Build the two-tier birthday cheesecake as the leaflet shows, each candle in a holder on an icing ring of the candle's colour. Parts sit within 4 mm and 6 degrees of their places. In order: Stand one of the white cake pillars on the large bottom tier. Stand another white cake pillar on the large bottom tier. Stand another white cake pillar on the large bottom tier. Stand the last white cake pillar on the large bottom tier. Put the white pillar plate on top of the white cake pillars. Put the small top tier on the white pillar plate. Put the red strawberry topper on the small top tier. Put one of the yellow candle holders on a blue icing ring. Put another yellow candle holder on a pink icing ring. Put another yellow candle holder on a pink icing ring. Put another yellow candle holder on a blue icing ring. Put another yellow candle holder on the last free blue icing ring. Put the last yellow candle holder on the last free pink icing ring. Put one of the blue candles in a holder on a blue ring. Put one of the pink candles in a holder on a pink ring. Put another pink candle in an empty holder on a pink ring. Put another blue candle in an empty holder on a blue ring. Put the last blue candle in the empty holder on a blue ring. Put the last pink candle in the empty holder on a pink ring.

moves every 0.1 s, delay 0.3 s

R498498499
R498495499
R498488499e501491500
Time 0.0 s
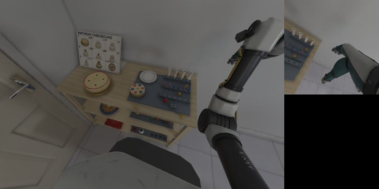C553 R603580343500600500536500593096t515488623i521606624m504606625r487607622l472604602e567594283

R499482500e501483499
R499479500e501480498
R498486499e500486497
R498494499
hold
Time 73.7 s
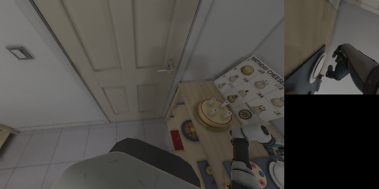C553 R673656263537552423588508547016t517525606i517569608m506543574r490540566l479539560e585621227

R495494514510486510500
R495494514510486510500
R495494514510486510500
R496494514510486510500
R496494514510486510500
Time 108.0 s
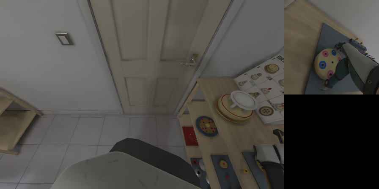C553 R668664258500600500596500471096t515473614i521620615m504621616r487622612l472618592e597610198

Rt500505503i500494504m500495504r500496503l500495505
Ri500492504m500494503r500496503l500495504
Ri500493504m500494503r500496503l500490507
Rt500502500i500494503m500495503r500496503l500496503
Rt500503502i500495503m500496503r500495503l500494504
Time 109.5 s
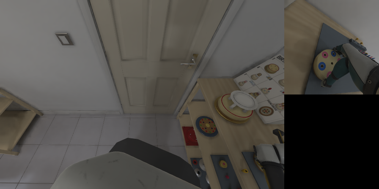C553 R668664258500600500596500471096t515480618i521609623m504601625r488602621l472598606e597610198

R499480513500495500500t500527505m500491500
R499474521500491500500t500525504i500484504m500488500r500499500l500501500
R498471528500488500500i500483504m500487500r500498501
R498474530500487500500t500523503r500499500
R498481526500489500500i499484504
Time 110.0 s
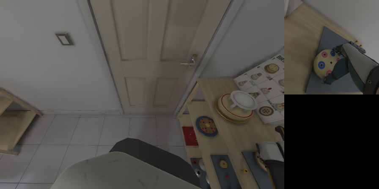C553 R668658261500600500597500476096t515487622i521605624m504603625r488600621l472598606e599608198

R498487519500492500500
R498492510500495500500
hold
hold
hold
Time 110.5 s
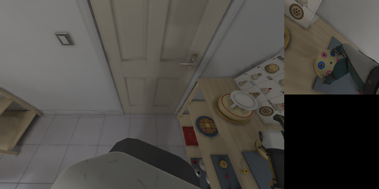C553 R667649273500600500600500494096t515487622i521605625m504602625r487599621l472599605e600609205

hold
R498498503
R498499507t499522503i499485504m501488501
R499502513
R499504517
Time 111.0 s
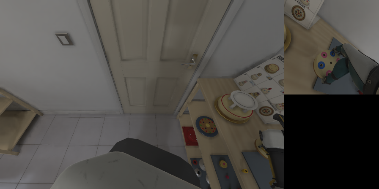C553 R667648274500600500600500495096t515487622i521605625m503602625r487599621l472599605e600609206

R499507521
R499509522
R499512521
R498513519
R498513516
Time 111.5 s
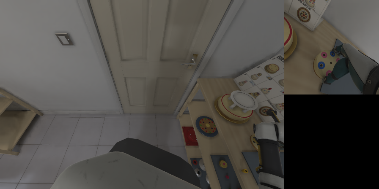C553 R667652281500600500600500495096t515487622i521604625m504602626r487599621l472599605e596614215

R499512511
R499511506
R499509502
R498506500
R498504499t499516503i499489503m501491501
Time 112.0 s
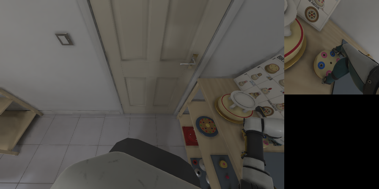C553 R668660289500600500600500495096t515487622i521604625m504602626r487599621l472599605e591617228

R498501499t499505501i500497501m500497500
Rt500499500i500501500m500501500r500501500l500501500
Rt500497498i500503499m500503500r500504500l500503499
Rt500495497i500505498m500505499r500506500l500504498
Rt499488493i500515491m500514492r500516495l500514491
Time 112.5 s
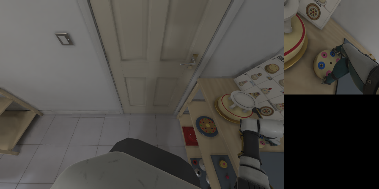C553 R667664290500600500600500495096t515486622i521605624m504602626r487599621l472599605e589618229

Rt501486491i500513491m500514491
Rt500493496i500510493m500511493r500512494l501510493
Rt500501499i500504496r500508495
Rt499503502i500500499r500505497l500504496
hold
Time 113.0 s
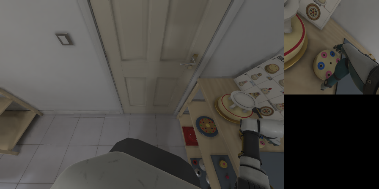C553 R668663290500600500600500495096t515471614i521619618m504617618r487614617l472611597e590618229

Rt500501500
R499499500t500501500
R498503499
R497507499
R498508499t500499500
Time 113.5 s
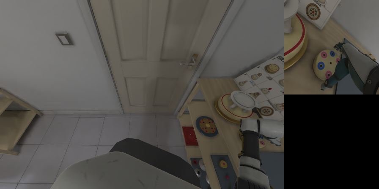C553 R668664290500600500600500495096t515474615i521619616m504619617r487620613l472616593e590618229

R499505500
R499502500
hold
hold
hold
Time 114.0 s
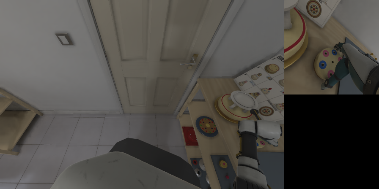C553 R667667290500600500600500495096t515474615i521619616m504619617r487620613l472616593e589618230

hold
hold
R499497499
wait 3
R498498501
R498498502t500502501i500496503m500495503r500494504l500497503
Rt500505503
Ri500495503m500496503r500494504l500497503
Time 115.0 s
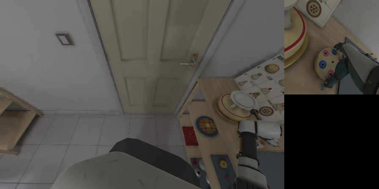C553 R667667289500600500600500495096t515474615i521619616m504619617r487620613l472616593e589619230

Ri500495503m500496503r500495503l500496504
Rt500502501i500495503m500496503r500495503l500496503
Rt500502501m500495503r500495503l500495503
Rt500503502i500495503m500495503r500495503l500492505
Ri500499501m500495503r500494502l500494504
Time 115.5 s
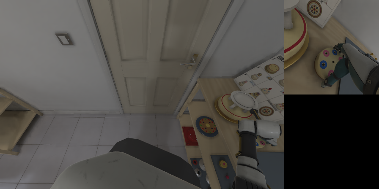C553 R667667290500600500600500495096t515479618i521613620m504614621r487613618l472612597e588619230

Rt500505503i501500500m500495502r500494501l500495503
R498499500t501500500m500495501r500495500l500495503
Rm500495500r500496500l500496502
Rt500508502i500495502m500499500r500499500l499502499
R499497500t500519505i499490504m500496501r500501500
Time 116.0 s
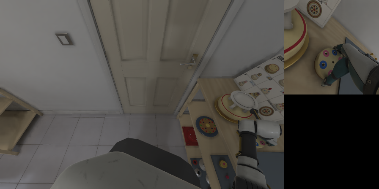C553 R667667290500600500600500495096t514481620i521612621m504606625r488604622l473600605e588619230

R498495500t500529506i499485505m500493502
R499493500t500529505i499483505m500490502
R500489500i499482505m501489501
R499483502500499500500
R498474505500496500500
R498466508500494500500m500489500
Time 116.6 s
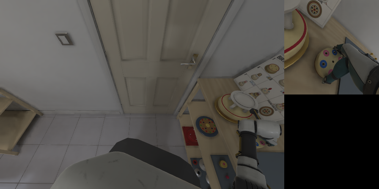C553 R667666290500600500600500495096t515488622i521610622m504606626r488603622l472600605e588619230

R499466510500494499500
R498473511500494499500
R498484507500496500500
hold
hold
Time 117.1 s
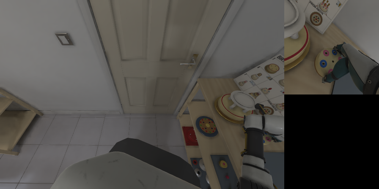C553 R667655293500600500600500502096t515489623i521609622m504606625r488603622l472600605e591617230

hold
R499492502500499500500
R498486504500497500500t499524503i499482504m501487501r500499500
R498477509500494500500
R497469514500492500500
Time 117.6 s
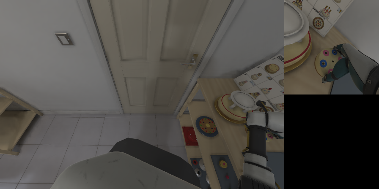C553 R666652295500600500600500505096t515489623i521609622m504606625r488603622l472600605e591616231

R498457519500489500500
R498452522501487500500
R498455525501485500500
R497465526500483500500
R496478529500481500500
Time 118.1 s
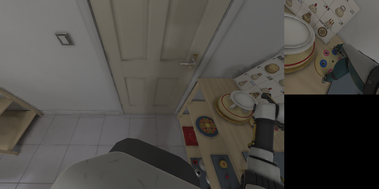C553 R666638302499600500598501519096t515489623i521608622m504606625r488603622l472600605e594613235

R495488531500480500500
R495494533500480500500
R496496534501480500500
R497497534501480500500
R496497532501480500500t499523503r500499500
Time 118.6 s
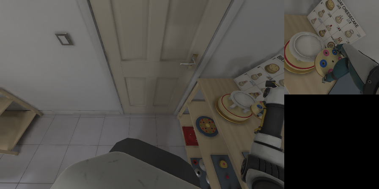C553 R665626317499600499587501550096t515489623i521608622m504606625r488603622l472600605e596607245

R496497530500480500500
R497498528500481500500
R497501525501484500500t499522503m500486502r500495501
R497504520501488500500
R497508513501492500500
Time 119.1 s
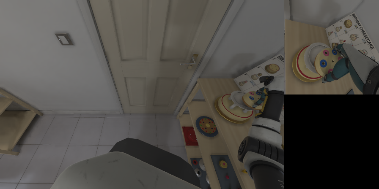C553 R664626334498600499563502577096t515489623i521608622m504606625r487602622l472600605e596599258

R498509507501495499500
R498505502
R498499500
R498496499500500500500
Rt498522503m501486501r501497501
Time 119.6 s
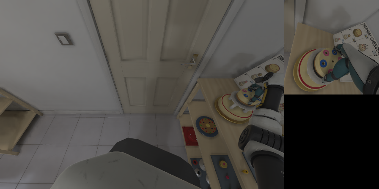C553 R663631342499600499549501587096t515489623i521608622m504606626r487601622l472600605e596592266

hold
R498497499500500499500
R497498499499500498500
R496499499
R497501499t497521503
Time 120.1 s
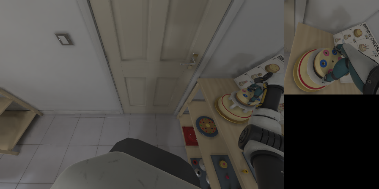C553 R663631342499600499549501587096t515489623i521608622m504606626r488601622l472600605e595591266

R498502499500500499500
R498503499
R498501499
hold
hold
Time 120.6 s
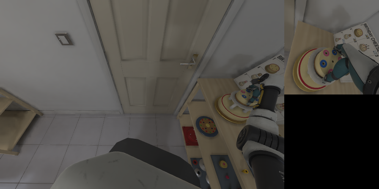C553 R663633342501600498549501587096t514489623i521607622m504606626r488601622l472600605e595592266

hold
Rt499521503i500485504m500486501
hold
R497497499
hold
Rt500520503
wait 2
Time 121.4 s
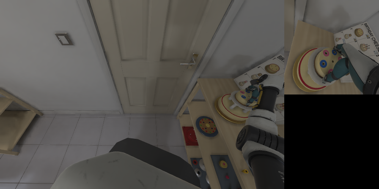C553 R663634342501600498549501587096t514489623i522608622m504606626r488601622l472600605e594593266

R499496499
R499495499
hold
R500495498
R499497498
R499499498t500515503i499488504m500490501r500498500
R498499499t500505501i500496501m500496500r500499500l500501500
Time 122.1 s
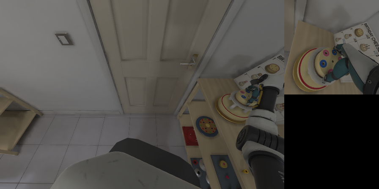C553 R663634342501600498549501587096t514488623i522608622m504605626r488601622l472600605e594593266

R498498499t500499500i500501500m500501500r500501500
Rt499497499i500502498m500503498r500503500l500502499
Rt499496499i500504497m500505497r500505499l500504498
Rt500489494i499512490m500512491r500512495l500515490
Rt501487491i499514490m500512492
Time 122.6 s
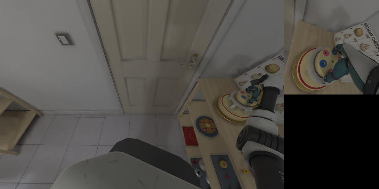C553 R663634341501600498549501587096t515487622i522610622m504607626r488602622l472600604e595593266

Rt499492494i499507496m500507496r500510494
Rt500499499i500498503m500501500r500506496
Rt500503502
Rr500502499
hold
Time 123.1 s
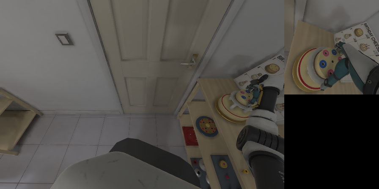C553 R663634342501600498549501587096t515472614i521623612m504619617r488614617l472613596e595593266

Rt500501500
hold
R498497499
hold
R498496499
R498492499
R498487499
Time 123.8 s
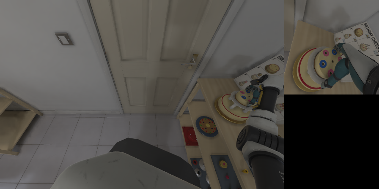C553 R663634342501600498549501587096t515476616i521618617m504618618r487618615l472614595e595593266

R498478498500499500500
R498472495500498500500
R496472489501496500500
R494480481500494500500
R491488473500490500500
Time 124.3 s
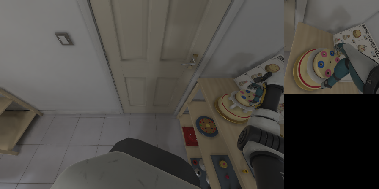C553 R663628341501600498548501588096t515476616i521618617m504618618r487618615l472614595e595592266

R489494470500488501500
R490497472500489501500
R492498479500492501500
R495499489
hold
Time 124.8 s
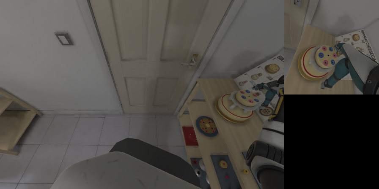C553 R660621330501600499534501594096t515476616i521618617m504618618r487618615l472614595e600598255

hold
hold
hold
Ri500499501
Rt500502502i501496503m500498501r500491503l500501500
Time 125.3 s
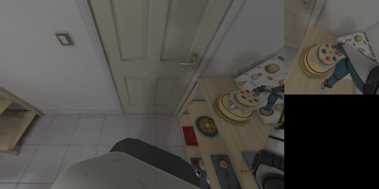C553 R659621326501600499530501595096t515476616i521618617m504618618r487618615l472614595e602600248

Rt501506504i502492505m501494503r500457502l501479510
Rt501510506i502490506m502491506r501428477l504444507
Rt503509505i502491505m502490506r502436456l507428480
Rt500507503r501464455l505448458
Rl503478459
Rr501500490l500498480
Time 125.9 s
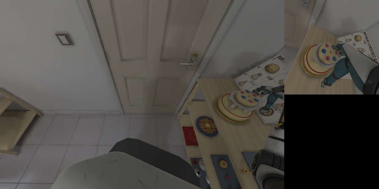C553 R659621326500600499530501595096t516481620i523611621m505613621r488575616l473591605e602600248

Rt499500500r501500494l501500494
Rr501501496l501500498 B500500499
Rr500500498l501500498 B500500493
Rr500500499 B500500481
B500500468
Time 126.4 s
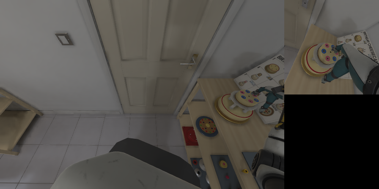C553 R659621326500600499530501595096t516488623i524606624m506606625r490541569l478539562e602600248

B500501455
B500501444
B499501435
B499501428
B500501425
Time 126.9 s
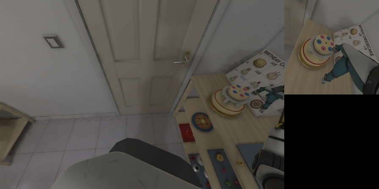C553 R659621326500600499530501595096t515488623i524606624m506606625r490540566l479539560e602600248

B500501423
B500500426
B500500430
B500501436
B499501446
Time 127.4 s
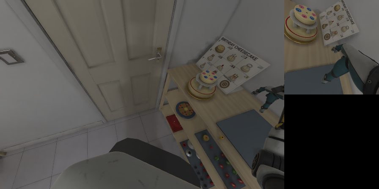C553 R659621326500600499530501595096t515488623i524606624m506606625r490540566l479539560e602600248

B499500457
B500500470
R499498499 B500501484
hold
hold
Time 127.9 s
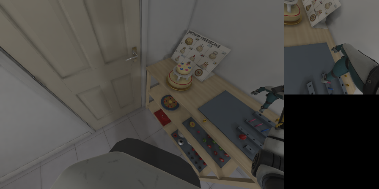C553 R659621326500600499530501595096t515488623i524606624m506606625r490540566l479539560e602600248

hold
hold
hold
R497502495500499500500t500505501i500493501m500494500
R495507491500497500500t500512501i500485501m500488500
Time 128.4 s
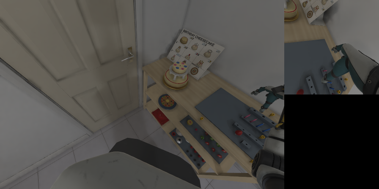C553 R659621326500600499530501595096t515488623i524606624m506606625r490540566l479539560e602600248

R492515484500493500500t500512501i500486501m500488500
R490522478501490500500t500513500i500489500m500488500
R487531470501488500500t500512500i500489500m500488500
R486535465500487500500t500513500i500489500m500488500
R486538463500485500500t500504500i499500500m500499500
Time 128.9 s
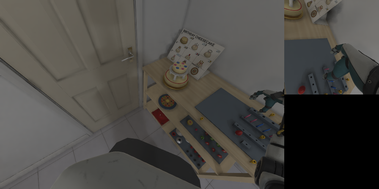C553 R657626321500600499523501597078t515499624i524591626m506595625r490540566l479539560e603602243

R487536464501485501500t500513499i499496499m500495499r500500498l500500499
R487533467501486501500t500501500i500498500m500498500r500500499l500500499
R488528471500488501500t500512499i500491499m500492499r500500498l500500498
R490520479500491500500t500498500i501499500m500497500r500500501l500500501
R493512487500495500500
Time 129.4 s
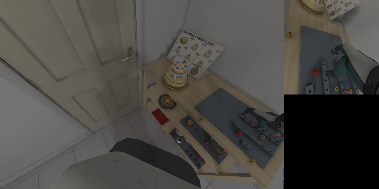C553 R651645304500600500498500600053t515515624i523582625m506583625r490540565l479539559e605605219

R496506494
R498501498500499501500
R499499500
hold
hold
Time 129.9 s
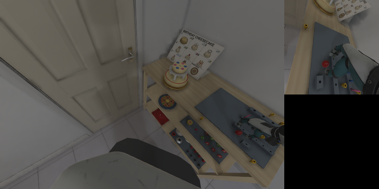C553 R647654296500600500487500599049t515515624i524579625m506579625r490540566l479539560e606603208

hold
hold
R499498501
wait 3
R499504499
R498509499
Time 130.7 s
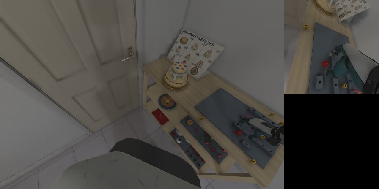C553 R648654297500600500487500599050t515515624i524579625m506579625r490540566l479539560e606603208

R498514499
R498516500
R498513500
R498509500500500499500
R499503500
hold
